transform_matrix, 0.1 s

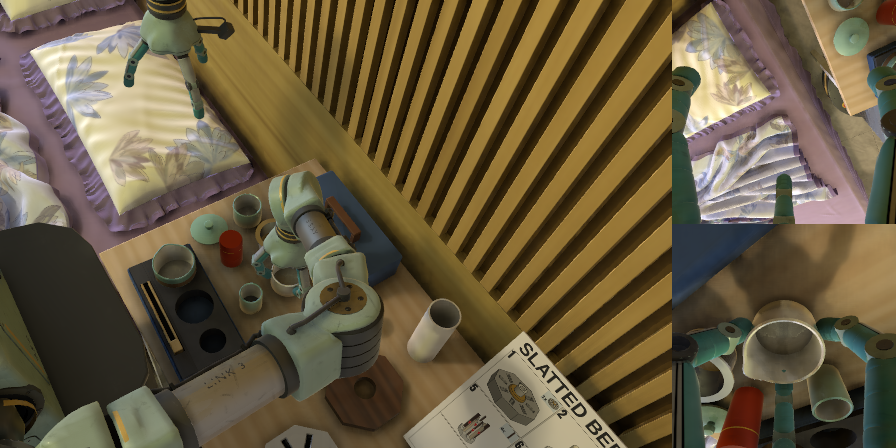R 508 29 799, 0 0 -100, -89 -45 0, 59, tips 0 -38 146, 33 20 146, -31 18 146. L 469 360 1022, 0 0 -100, 0 -100 0, 142, tips 0 82 147, 71 -41 147, -71 -41 147. Camera 182 -389 1741, 41 40 -82, 81 -57 13
right matrix: 0.451 -0.893 -0.003 0.508 -0.893 -0.451 0.000 0.029 -0.001 0.002 -1.000 0.799; gripper: 0.059; thumb: 0.000 -0.038 0.146; index: 0.033 0.020 0.146; middle: -0.031 0.018 0.146
left matrix: 1.000 0.001 -0.002 0.469 0.001 -1.000 -0.002 0.360 -0.002 0.002 -1.000 1.022; gripper: 0.142; thumb: 0.000 0.082 0.147; index: 0.071 -0.041 0.147; middle: -0.071 -0.041 0.147

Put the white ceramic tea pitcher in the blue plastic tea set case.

right matrix: 0.451 -0.893 -0.003 0.507 -0.893 -0.451 0.000 0.029 -0.001 0.003 -1.000 0.809; gripper: 0.044; thumb: 0.000 -0.011 0.137; index: 0.000 0.000 0.131; middle: 0.000 -0.001 0.130
left matrix: 1.000 0.000 -0.001 0.469 0.000 -1.000 -0.001 0.360 -0.001 0.001 -1.000 1.022
